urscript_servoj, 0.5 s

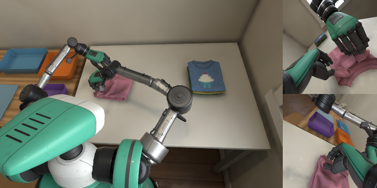R joints -53 146 83 104 112 -47 -14, 515 61 854, 2 10 -99, 18 98 10, 16, tips 15 31 124, 21 62 125, 4 63 125, -12 63 122, -28 66 110. L joints 104 27 -65 60 119 -85 -66, 642 57 860, -3 -23 -97, 16 96 -23, 16, tips 15 -32 124, 21 -62 125, 4 -63 125, -12 -63 122, -28 -65 109. Torso joints 81. Base. Camera -1 -315 1642, 53 15 -84, 13 -99 -9
servoj([-0.9288, 2.5495, 1.4573, 1.8163, 1.9614, -0.8218, -0.2448]) # right
rq_move(212) # right
set_thumb([0.015, 0.031, 0.124]) # right
set_index([0.021, 0.062, 0.125]) # right
set_middle([0.004, 0.063, 0.125]) # right
set_ring([-0.012, 0.063, 0.122]) # right
set_little([-0.028, 0.066, 0.110]) # right
servoj([1.8165, 0.4686, -1.1289, 1.0394, 2.0804, -1.4820, -1.1536]) # left
rq_move(212) # left
set_thumb([0.015, -0.032, 0.124]) # left
set_index([0.021, -0.062, 0.125]) # left
set_middle([0.004, -0.063, 0.125]) # left
set_ring([-0.012, -0.063, 0.122]) # left
set_little([-0.028, -0.065, 0.109]) # left
set_torso([0.081])
set_base([0.000, 0.000, 0.0000])

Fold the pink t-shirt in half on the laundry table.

servoj([-0.9125, 2.4776, 1.4230, 1.8565, 2.0265, -0.7783, -0.3230]) # right
rq_move(239) # right
set_thumb([0.015, 0.039, 0.122]) # right
set_index([0.021, 0.057, 0.124]) # right
set_middle([0.004, 0.059, 0.124]) # right
set_ring([-0.012, 0.062, 0.122]) # right
set_little([-0.028, 0.063, 0.109]) # right
servoj([1.8706, 0.4414, -1.1960, 1.0898, 1.9862, -1.4677, -1.0332]) # left
rq_move(229) # left
set_thumb([0.016, -0.037, 0.123]) # left
set_index([0.021, -0.059, 0.124]) # left
set_middle([0.004, -0.060, 0.124]) # left
set_ring([-0.012, -0.062, 0.122]) # left
set_little([-0.028, -0.064, 0.109]) # left
set_torso([0.083])
set_base([0.000, 0.000, -0.0002])
